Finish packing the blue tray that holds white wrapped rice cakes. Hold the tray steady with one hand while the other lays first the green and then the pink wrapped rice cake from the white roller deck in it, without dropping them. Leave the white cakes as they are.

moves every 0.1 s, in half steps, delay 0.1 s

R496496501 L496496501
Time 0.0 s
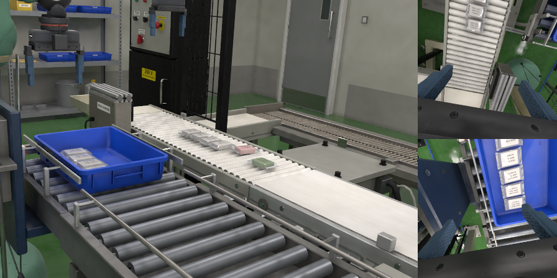C516 R406553538500600500579500561110e290465496 L463529671500600500421500439110e424441788

Re515494507
Re523468515
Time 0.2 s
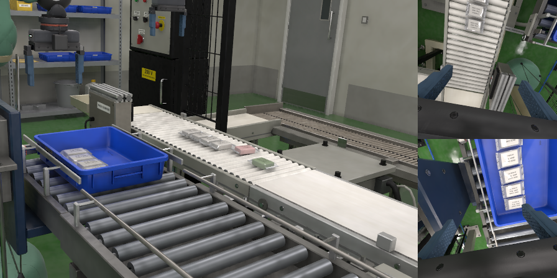C516 R406553538500600500579500561110e290465496 L463529671500600500421500439110e424441788

Re527448522
Re529442526
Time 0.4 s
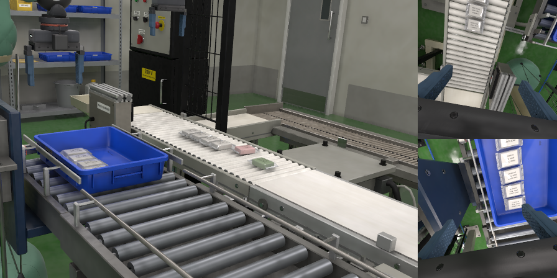C516 R406553538500600500579500561110e291462497 L463529671500600500421500439110e424441788

Re527444526
Re528446528
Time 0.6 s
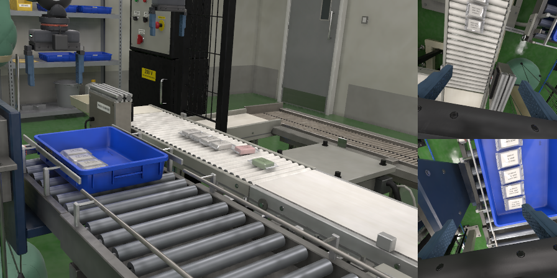C516 R406553538500600500579500561110e292455499 L463529671500600500421500439110e424441788

Re525464523
hold
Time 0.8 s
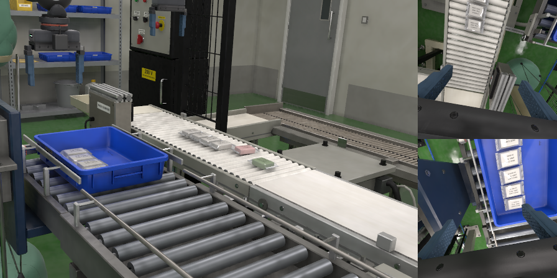C516 R406553538500600500579500561110e294448502 L463529671500600500421500439110e424441788

R497498499
hold
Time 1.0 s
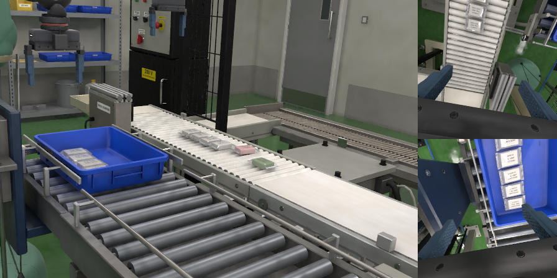C516 R406553538500600500579500561110e294446503 L463529671500600500421500439110e424441788

hold
hold
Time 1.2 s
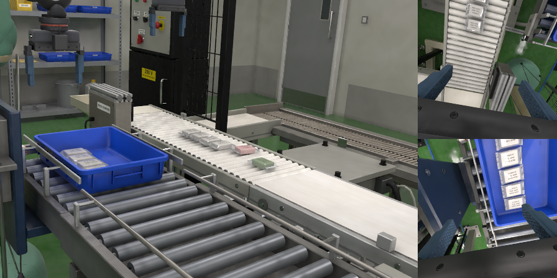C516 R406553537500600500579500561110e294446503 L463529671500600500421500439110e424441788

R497498510499504498495 L503508503499500498500
R496498518497510499482 L510522505497500499491
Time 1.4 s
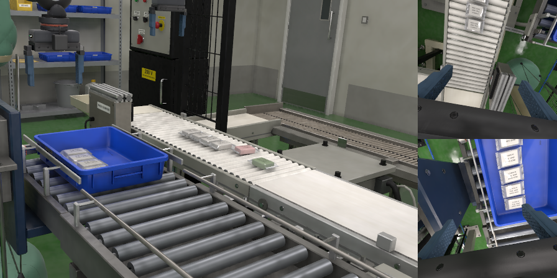C516 R406553538500600500579500561110e295446503 L463529671500600500421500439110e424441788

R496502529497518497500 L522542509495500498500
R495504538497526497482 L535560513494500496490
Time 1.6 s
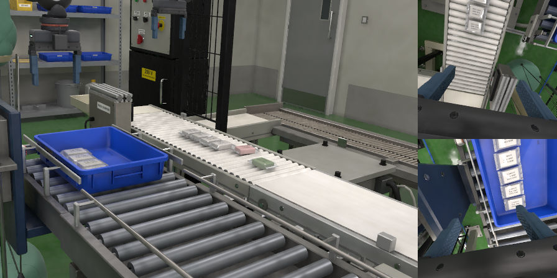C516 R406553541501600499583500556092e296445504 L466533672500600498421499439101e425442788

R494508547494534496500 L545578513493500494500
R492508552494538496483e541480530 L551588515493500492491
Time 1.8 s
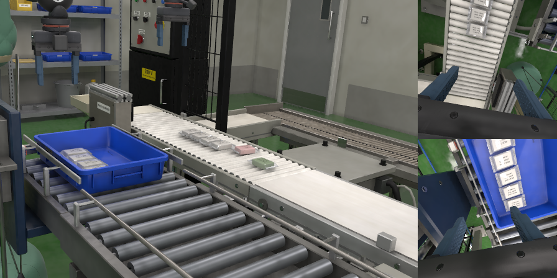C516 R405554544501600498587500549074e297444505 L469539673502600497421499439092e425442788

R493508556494538496500 L552592515490500491500
R490510555494540496490 L554594512490498491494
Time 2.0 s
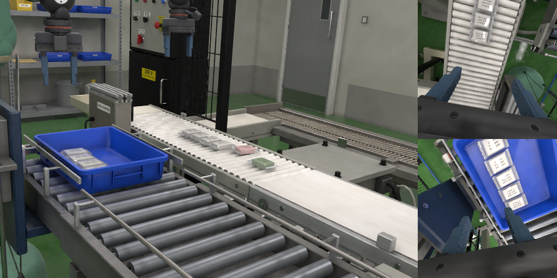C516 R405555550502600495593499536056e300441507 L475549674504600494421500439083e427445787

R489516551494540496500 L553586499491498493500
R488524543494540496500 L555578482491500493500
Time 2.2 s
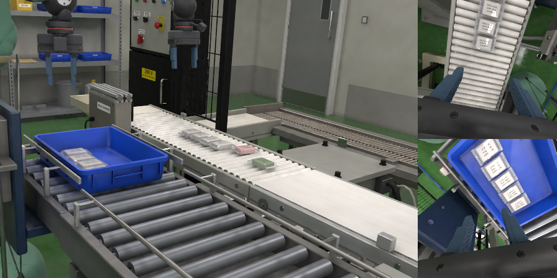C516 R405557555503600492597499522046e303438510 L481559675506599491421499438077e430448786

R486536537494540496500 L557570458490500491500
R487540533494540496500e552504532 L559560440490500491500
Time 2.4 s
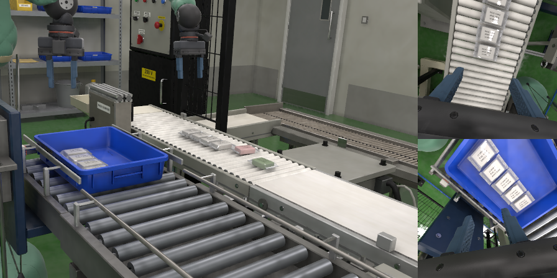C516 R403560559503599490600498508046e307437513 L487567673508599487421499439077e434454784

R484546532494540496500 L559554425491498493500
R483546530492540496500 L559548418491498493500
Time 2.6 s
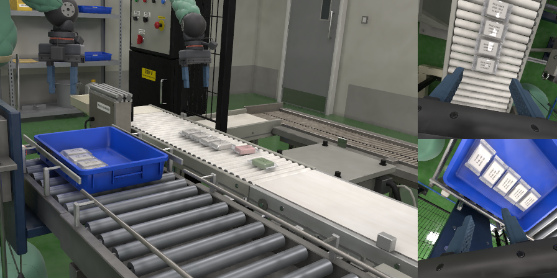C516 R402565563503599487600497494046e311436516 L493574666511598484421499439077e439463781

R481546530492540496500 L560550414490498491500
R484542532493540494500 L560546416492500490500
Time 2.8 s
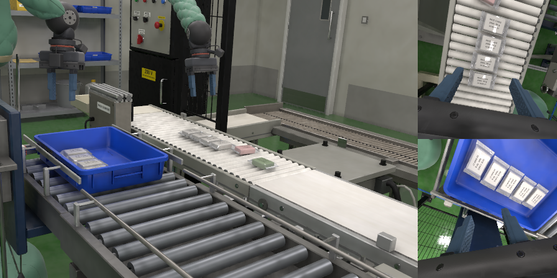C516 R401570566502599484598495479046e315436519 L500579658513597481422498438077e444474777

R481540535493540494500 L558546414490500491500
R480538537494540496500 L558544410490500491500
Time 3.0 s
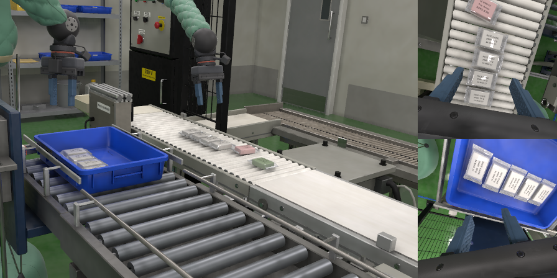C516 R400574569501598482594492466046e319437522 L506585649516596478421499438077e448486772

R479534542494540496500e552520536 L561540411491498493500
R480534544494540496500e553520540 L564536408491498493500
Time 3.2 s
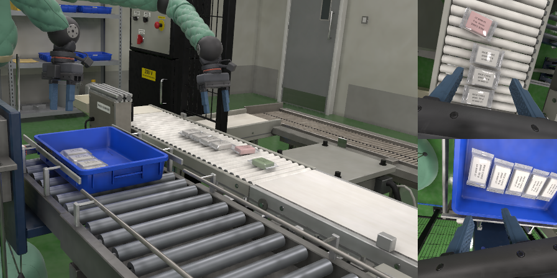C516 R398578573500598480588491453046e324438525 L512590640518595475421499438077e451497767

R479532546492540496500e553522538 L564530408490498491500e525608412
R479532546494540496500e548532531 L564526403490500491500
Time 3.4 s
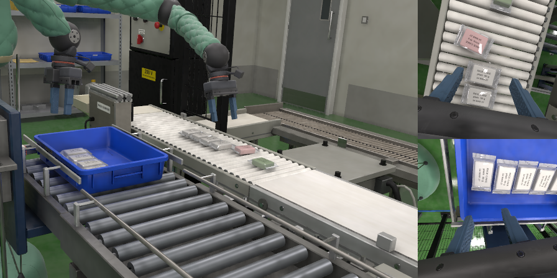C516 R396582577498597478580488442046e328439529 L519594631520594472422498438077e454509760

R480526539494536496500e534548511 L565520405490500491500
R483522534494530496500e521562492 L563518406490498491500
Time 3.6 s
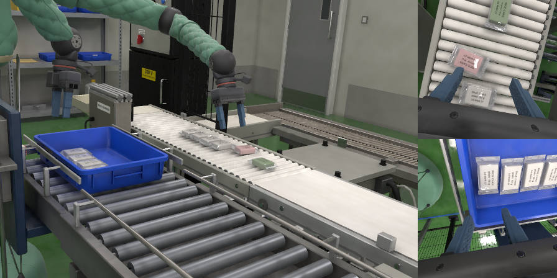C516 R394586582496597476571486431046e333441532 L526597622522593469422498438077e456517751

R486516526497522497500e517554494 L558512414491498493500
R489510517497516499500e516534503 L547510425493500492500
